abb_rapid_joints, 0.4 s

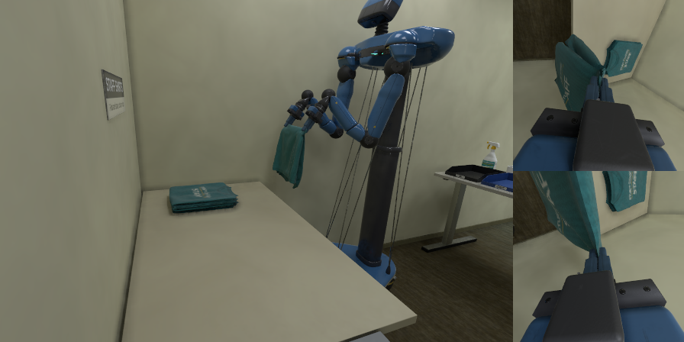R joints -1 -1 142 2 -106 -92, 469 -200 405, 58 5 -82, 81 6 58, 6. L joints -39 6 133 -25 -110 119, 451 31 406, 57 4 -82, 82 7 58, 7. Torso joints 844. Base. Camera 1074 1376 571, -25 -93 -27, -97 25 3
T_ROB_R: MoveAbsJ [-1.0,-1.0,141.8,2.3,-105.5,-92.3], vmax, fine, tool0;
T_ROB_R: g_MoveTo 5.8;
T_ROB_L: MoveAbsJ [-39.0,6.4,133.1,-25.0,-110.4,118.7], vmax, fine, tool0;
T_ROB_L: g_MoveTo 6.9;
Set_torso [843.8];
Set_base [0.0,0.0,0.0];

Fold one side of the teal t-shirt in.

T_ROB_R: MoveAbsJ [-1.1,-0.3,142.1,2.2,-106.5,-92.3], vmax, fine, tool0;
T_ROB_R: g_MoveTo 4.1;
T_ROB_L: MoveAbsJ [-38.9,6.9,133.3,-25.1,-111.1,118.5], vmax, fine, tool0;
T_ROB_L: g_MoveTo 4.2;
Set_torso [820.5];
Set_base [0.0,0.1,0.0];
